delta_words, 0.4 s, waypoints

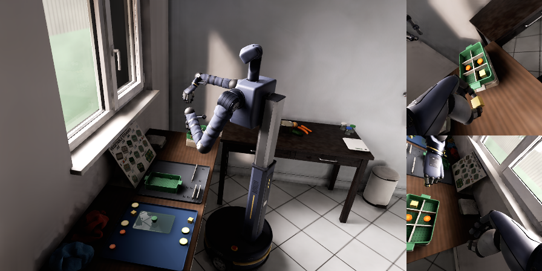R -71 830 2227, 0 100 0, -77 0 -64, 14, tips 15 32 125, 21 61 125, 4 61 126, -12 62 122, -28 63 109. L -31 969 1906, -2 99 -15, -10 -15 -98, 10, tips 16 -29 124, 16 -63 125, 6 -45 63, -10 -43 56, -22 -41 51. Base. Camera 1119, 2 45 89, 100 -5 0

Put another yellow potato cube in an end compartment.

R right 0 tipaway 0 close 1t500500500i500500500m500500500r500500500l500500500 L left 5 away 92 tipaway 1 cw 13 close 10t501486496i502515495m500500501r500500500l500500500 B500500500
